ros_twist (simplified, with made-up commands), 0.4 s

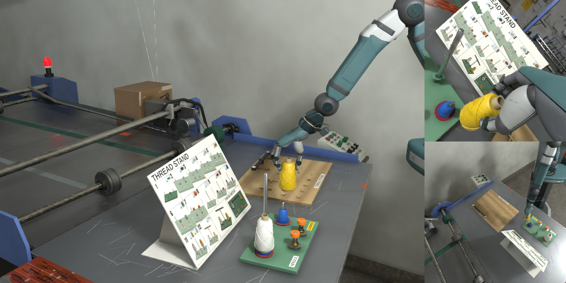R 523 -149 199, 0 -1 -100, 94 -33 0, 36, tips 15 19 124, 25 70 126, 7 70 125. Base. Camera 1010 1162 757, -17 -93 -32, -98 18 -2

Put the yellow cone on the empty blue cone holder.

twist: {linear: {x: 0.049, y: 0.079, z: -0.041}, angular: {x: 0.01, y: 0.00, z: 0.17}}
gripper: {position: 0.021}
thumb: {thumb_x: 0.002, thumb_y: 0.001, thumb_z: 0.000}
index: {index_x: 0.000, index_y: 0.000, index_z: 0.000}
middle: {middle_x: 0.000, middle_y: 0.000, middle_z: 0.000}
cmd_vel: {linear: {x: 0.000, y: 0.000}, angular: {z: 0.000}}
